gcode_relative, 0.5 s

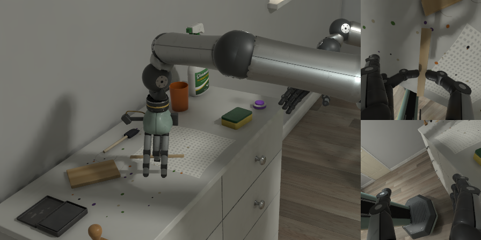R 410 -152 95, 0 88 -48, 91 -20 -36, 126, tips 0 -75 145, 23 74 147, 0 74 147, -23 74 147. L 667 285 68, 3 5 -100, 45 -89 -3, 10, tips 0 18 130, 23 -89 140, 0 -10 131, -23 -83 143. Camera -35 1238 776, 49 -75 -45, -85 -52 -5

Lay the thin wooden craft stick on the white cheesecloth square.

T1 G91 G1 X0.0 Y-0.1 Z0.0
T2 G91 G1 X-8.0 Y-46.3 Z-0.9 A1.5 B1.1 C19.9 S0.0
